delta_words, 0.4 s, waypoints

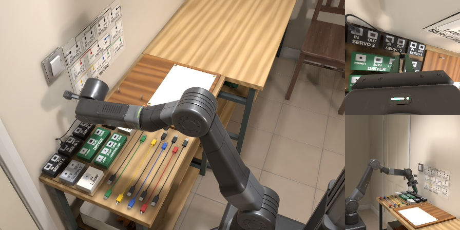R -295 948 888, -24 90 36, 11 -35 93, 14. Base. Camera 1045, 0 72 69, 100 -1 0

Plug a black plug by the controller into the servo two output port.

R left 17 down 3 away 13 tipnear 7 cw 7 tipleft 15 close 14 B500500500
